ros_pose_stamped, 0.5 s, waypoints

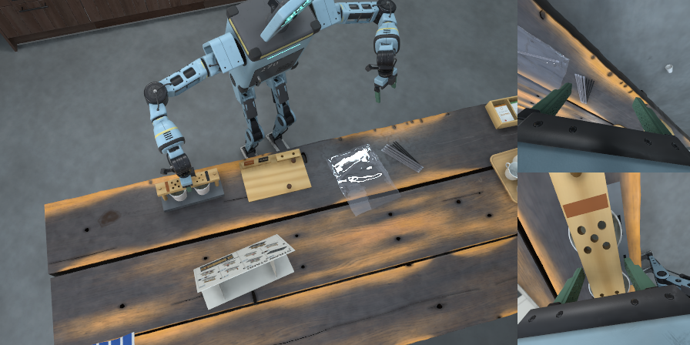R 353 -629 914, -2 -1 -100, -97 23 2, 72. L 445 404 997, 33 9 -94, -27 96 -1, 110. Base. Camera 1168 -717 2741, -35 20 -92, 50 87 0
right_pose: {position: {x: 0.3534, y: -0.6287, z: 0.9142}, orientation: {x: 0.622, y: -0.783, z: -0.003, w: 0.012}}
right_gripper: {position: 0.0717}
left_pose: {position: {x: 0.4451, y: 0.4043, z: 0.9965}, orientation: {x: -0.132, y: 0.976, z: 0.021, w: 0.172}}
left_gripper: {position: 0.1100}
base: {forward: 0.0000, left: 0.0000, turn_left: 0.000}

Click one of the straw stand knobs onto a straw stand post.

right_pose: {position: {x: 0.3597, y: -0.6148, z: 0.9627}, orientation: {x: 0.583, y: -0.812, z: -0.003, w: 0.011}}
right_gripper: {position: 0.0377}
left_pose: {position: {x: 0.4451, y: 0.4043, z: 0.9966}, orientation: {x: -0.132, y: 0.976, z: 0.020, w: 0.172}}
base: {forward: -0.0001, left: -0.0002, turn_left: 0.000}
